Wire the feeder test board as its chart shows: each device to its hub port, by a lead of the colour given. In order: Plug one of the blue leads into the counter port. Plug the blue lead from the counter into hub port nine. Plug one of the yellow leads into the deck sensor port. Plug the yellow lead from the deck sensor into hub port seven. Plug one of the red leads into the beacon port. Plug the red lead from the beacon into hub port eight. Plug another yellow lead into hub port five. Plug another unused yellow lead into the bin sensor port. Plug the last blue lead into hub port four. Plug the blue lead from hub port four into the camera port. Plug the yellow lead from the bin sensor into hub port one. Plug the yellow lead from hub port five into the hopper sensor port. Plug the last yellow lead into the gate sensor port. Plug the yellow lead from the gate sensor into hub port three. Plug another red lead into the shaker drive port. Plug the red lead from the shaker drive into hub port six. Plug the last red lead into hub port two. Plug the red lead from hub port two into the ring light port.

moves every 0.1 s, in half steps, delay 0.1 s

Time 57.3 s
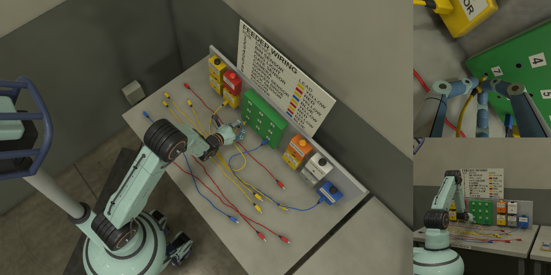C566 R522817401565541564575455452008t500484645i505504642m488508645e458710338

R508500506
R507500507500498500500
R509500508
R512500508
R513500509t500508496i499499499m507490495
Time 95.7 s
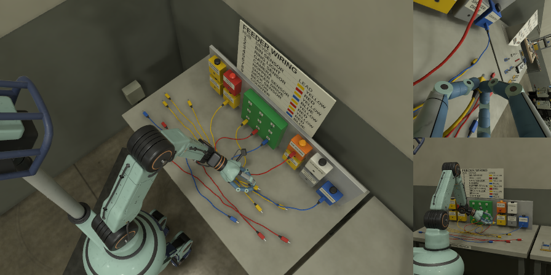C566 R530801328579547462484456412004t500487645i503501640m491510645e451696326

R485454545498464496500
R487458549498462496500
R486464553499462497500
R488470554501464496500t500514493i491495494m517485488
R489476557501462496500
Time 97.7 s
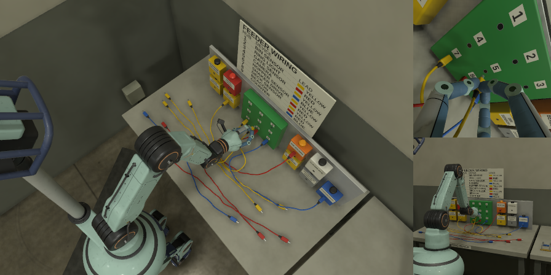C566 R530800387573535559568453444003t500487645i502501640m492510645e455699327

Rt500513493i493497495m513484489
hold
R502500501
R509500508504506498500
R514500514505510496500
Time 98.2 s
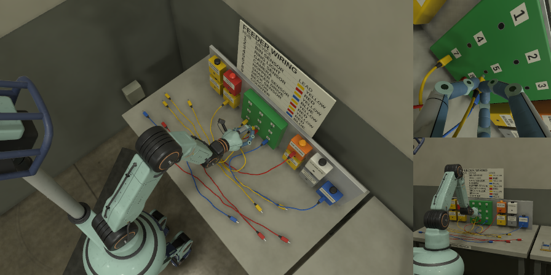C566 R531800387573535559568453443003t500487645i502501640m492510645e456699327

R513502513502508497500
R507500507
R508500503
R511500505
R512500508
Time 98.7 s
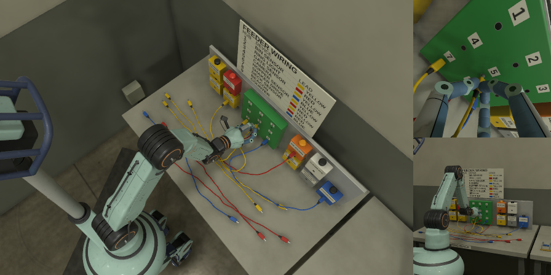C566 R534800389576533556564453440003t500487645i502501640m492510645e456702330

R511500509t500515492i491496494m514483488
R511502509t500517490i489495492m517481485
R512502510t500519488i487494490m519480483
R516502513t500520488i486493490m521480482
R516502513
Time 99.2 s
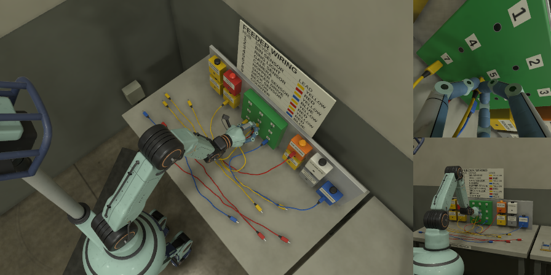C566 R535800391576533556564453440003t500487645i502500640m492510645e457703330

R512504510
Ri486492489m522482482
R507504504
R503502499
R499502497
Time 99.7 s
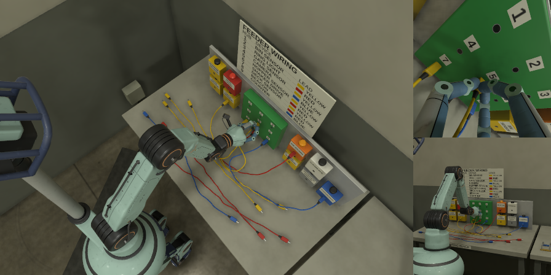C566 R536800391576532556564453439003t500487645i502500640m492510645e457703330

R498502496
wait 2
Rt500515492i488494491m517486487
Rt500505497i496498497m506495496
Rt500499500i501501500m499500500
Rt500497500i503502500m497501500
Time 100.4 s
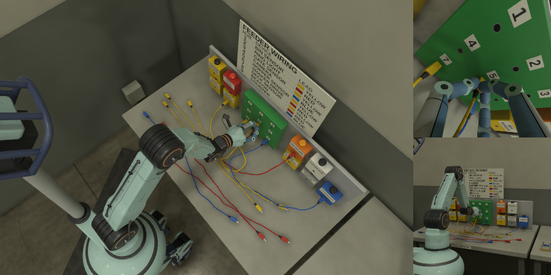C566 R535800391576532556564453440004t500486645i502501640m492511645e457703330

Rt500497500m497501500
Ri503502501
hold
Ri502501501m499501500
R498500499t500499501i507504503m497499501
R491494492t500498501i509505504m495498501
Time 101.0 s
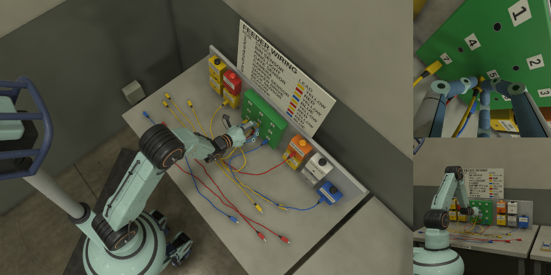C566 R535800391576533556564453440012t500483645i507503641m488513645e457702330

R482486481500502500500t500498501i508505504
R473478461500508500500t500498501i506504503m497499501
R469476446499514502500t500504501i499500502m502497501
R472478434498524503500
R480484425497532505500t500506500m504497500
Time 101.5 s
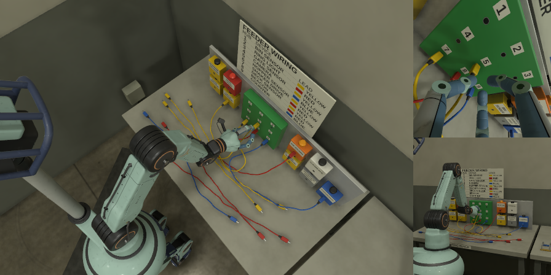C566 R529795381580533550560453435019t500483647i515508646m484509647e452697326

R490490421497534505500t500506500i496498500m505497500
R498496420497536505500i496498500m505497500
R506502418498538506500t500503498i497498498m504498498
R512504417498538506500t500508496i490494495m510494494
R519506417498536506500t500501500i498499500m501499500
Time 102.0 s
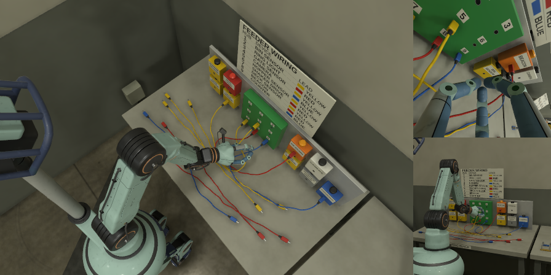C566 R528794358590538522539454420004t500490646i509505646m491505646e446691322

R524508417498536506500t500498502
R528508418498538506500t500498501
R532508423498538506500
R536510423500538507500
R537514426501536506500
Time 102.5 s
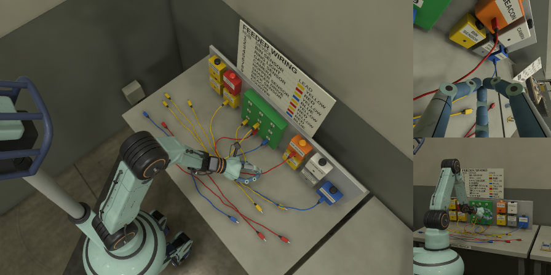C566 R536796336590544491514455412004t500490646i508505646m491505647e448690319

R540516428501536506500
R541516431501536506500
R540522436501538506500
R539530444501534506500
R535542454501524503500
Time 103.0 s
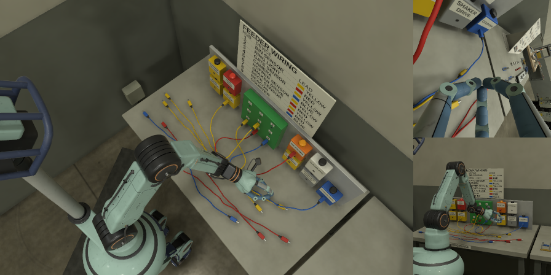C566 R546801316579549464486457411004t500490646i508505646m491505647e456695318

R529550464502514501500
R516544479
R506532492
R501516498
hold
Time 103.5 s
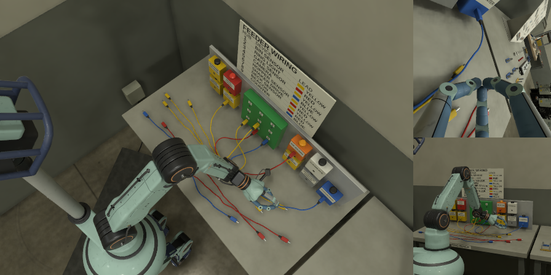C566 R551812310575550457478457412004t500490646i508505646m491505647e466704320

hold
R513502506
R530504513499498502500t500494500i506503500m495503500
R548510518499496502500t500486500i512507500m488507500
R558514521500494500500
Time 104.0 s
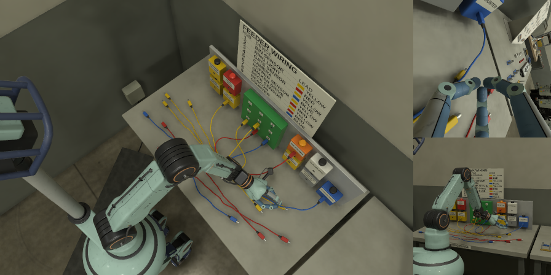C566 R557813312575550458480456412015t500484646i513508646m487507646e469707320

R562520522501494498500
R562522519501494498500
R551524514
R536526512500496500500
R519526508
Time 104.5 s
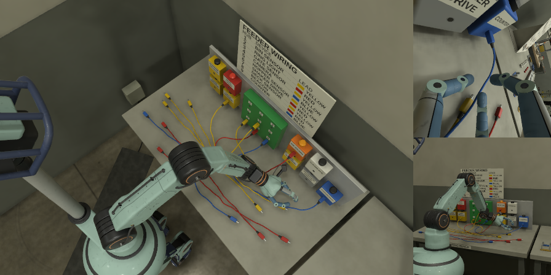C566 R571819316577550461483457411031t500476646i520512646m480512647e476715321

R506524502
R499518497
R496514492
R493508486
R488504478
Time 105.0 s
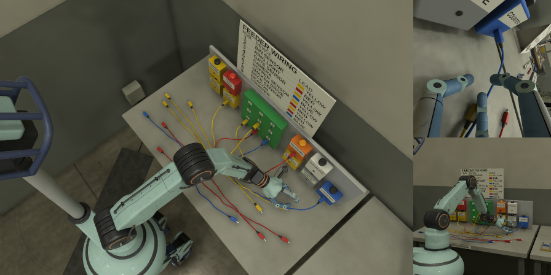C566 R572824316577550461484457411031t500476646i520512646m480512647e479720322

R486504474
R485504476
R482506481
R477508485
R476510493
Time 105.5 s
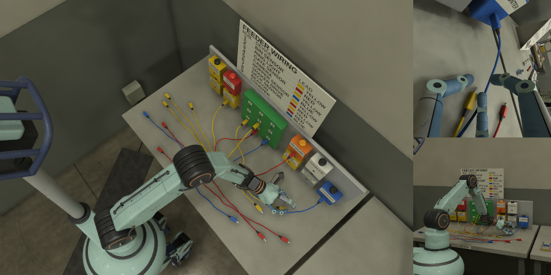C566 R567825310578550462484457411031t500476646i520512646m480512646e479718320

R476512503m498501500
R478512512
R480512513t500504500i497498500m502498500
R486510510t500505499i494496498m507496498
R490510508t500511496i486492494m514491494
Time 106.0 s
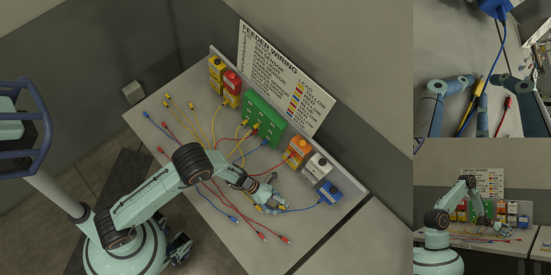C566 R562828311578550461484457411027t500478646i519511646m482512646e478718322

R495508504t500516492i479488488m520487488
R499506502t500499500i502501501m498500501
Rt500506498i499499500m504494498
Rt500514494i491495495m513489492
Rt500518491i483490489m518486487
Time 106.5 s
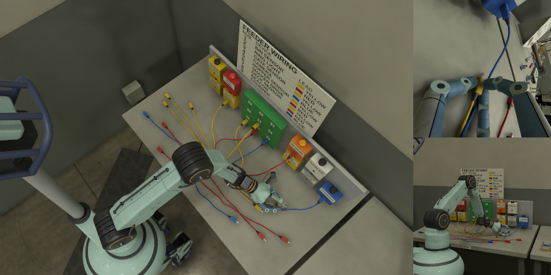C566 R561829312577550461484457411010t500484645i508504642m491509643e478719323

Rt500518491m518485487
hold
Ri487492491
Rt500517491m519485486
hold
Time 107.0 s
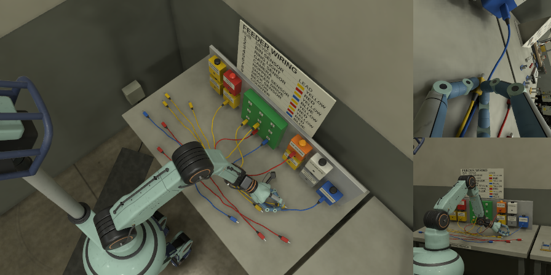C566 R561829312578550461484457411006t500486645i504503640m491510644e478719323

hold
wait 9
R499498502
R496492502
R493482503t500515492i489493493m517486488
R491472503t500512494i494496496m513488491
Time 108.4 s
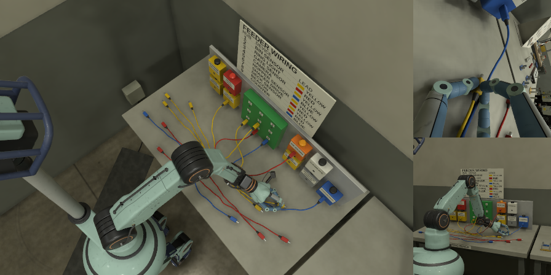C566 R560828313578550461484457411005t500486645i504502640m491510644e477718323

R490462501
R489456498
R493458496t500513494i493496496
R496464495
R498480496
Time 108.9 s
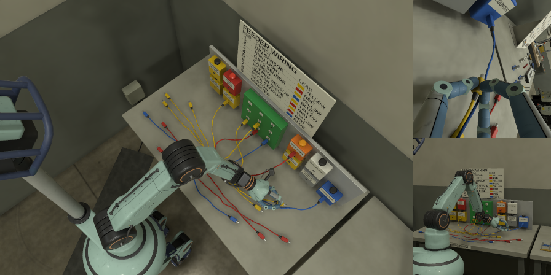C566 R558818312578550462484457411005t500485645i504502641m491510644e472710321

hold
hold
hold
hold
hold
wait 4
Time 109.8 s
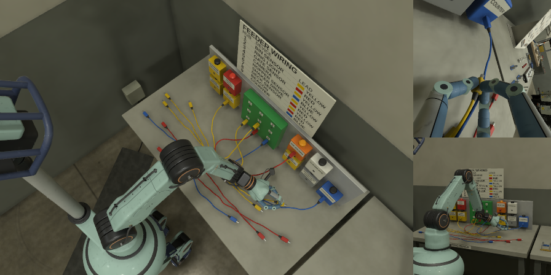C566 R558816312577550461484457411005t500485646i503502641m491510644e471708320

hold
hold
hold
hold
hold
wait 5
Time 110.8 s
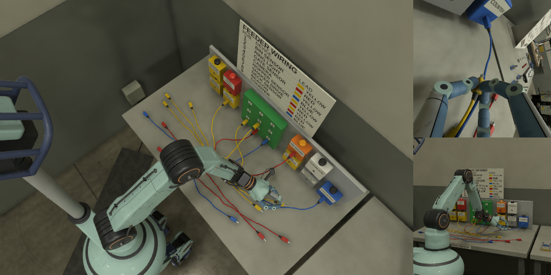C566 R558816312577550461484457411005t500485646i503502641m491509644e471708320

hold
hold
hold
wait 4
R500498500
R496488499500498500500
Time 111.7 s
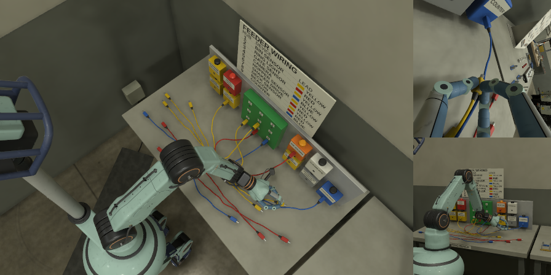C566 R558816312577550461484457411005t500485646i503502641m491509644e471708320

R488478499501496498500
R481474500505488496500
R477478499506478494500
R472480498509472494500
R469480503510470492500
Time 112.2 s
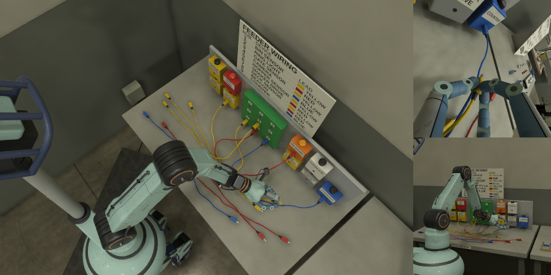C566 R554811312583549473493460408005t500485646i503502641m491509644e467703317

R470482506510472492500
R475486510511474495500
R481488511509476497500t500515493i492495495m515487490
R484490513508478498500t500514493i493496495m514488491
R488488514507480497500
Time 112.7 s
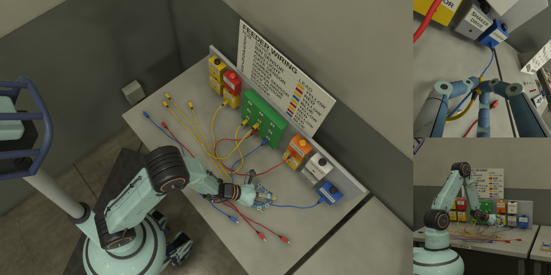C566 R547806315589545498514469406005t500485646i503502641m492509644e463696311

R493488517508480496500
R497490522509476497500
R503490528511474498500
R508490534511472498500t500515492i492495494m514487489
R514492540513468499500t500517490i489494492m517485487
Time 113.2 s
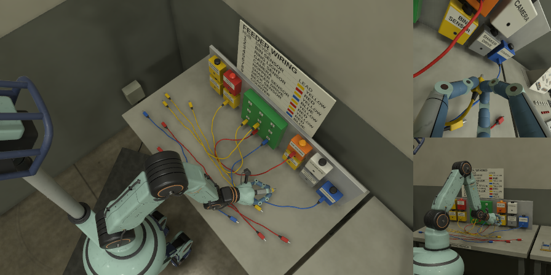C566 R546803322588542521533476409005t500485646i503502641m492510645e463695307

R522498543514466500500t500515492i492495494m514486489
R525504543514466500500t500517491i490494493m516485488
R529510543514466500500t500519489i487493490m519484485
R532516543514466500500i486492490m520483484
R533524541513466502500
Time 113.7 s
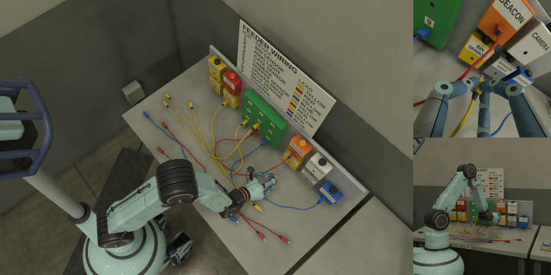C566 R552804335577537551559486421004t500486646i503502641m492510644e469699303

R536532540513466502500t500520489i486492489
R537540539511474502500
R536546536508484503500
R527540528
R518528517
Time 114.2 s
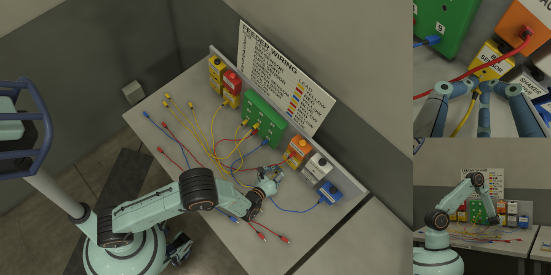C566 R561814346563533571576495435004t500486646i503502641m492510644e483713301

R508514506t500518491i489493492m517485487
R502504501t500514493i493496495m513487491
hold
Rm514487490
hold
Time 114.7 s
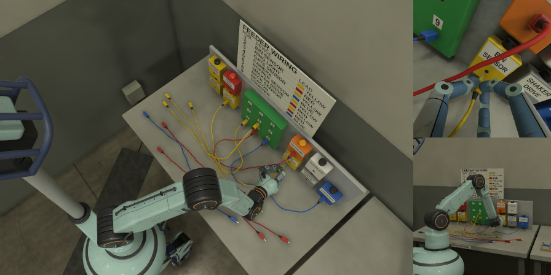C566 R562816347563533571576495435004t500486646i503502641m492510645e485718303

R502500501
R507500504499504502500
R511498509497510501500
R511498512496514502500
R512500510498516503500
R510500507499510502500
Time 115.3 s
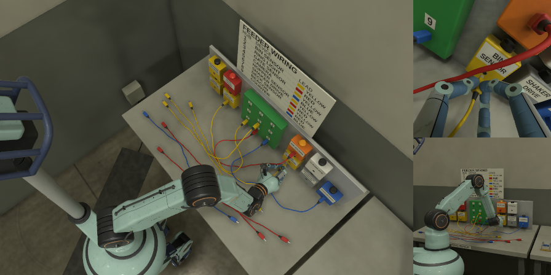C566 R564816349567535566572494431004t500486646i503502641m492510645e484717305

R507498504
R508498506
R512500508
R512502510
R511500512t500516492i491495494m515486489
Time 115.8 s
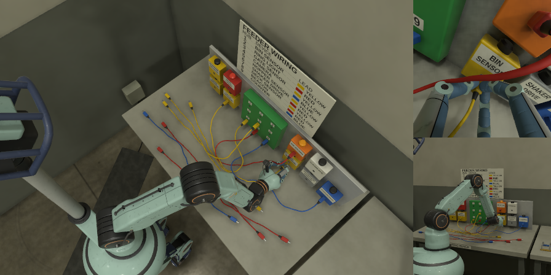C566 R567816350569535563569494427004t500486646i503502641m492510645e484717307

R513502513t500518490i489494492m517485487
R514502512t500520489i487492490m520483484
R514502514i486492489m521483483
R514502514t500520489i486492490
hold
